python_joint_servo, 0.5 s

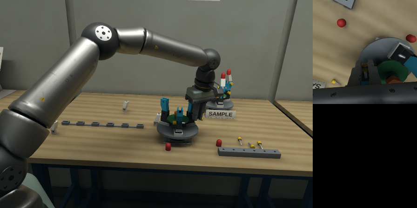R joints -20 50 -46 69 42 76 79, 679 -13 100, 3 13 -99, -97 25 0, 13. Torso joints 462. Base. Camera 19 -498 465, 63 68 -37, 74 -67 3
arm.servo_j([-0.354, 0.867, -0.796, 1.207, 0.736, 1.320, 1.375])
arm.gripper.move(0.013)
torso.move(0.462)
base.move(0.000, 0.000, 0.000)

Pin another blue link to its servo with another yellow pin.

arm.servo_j([-0.367, 0.872, -0.792, 1.195, 0.736, 1.322, 1.398])
arm.gripper.move(0.000)
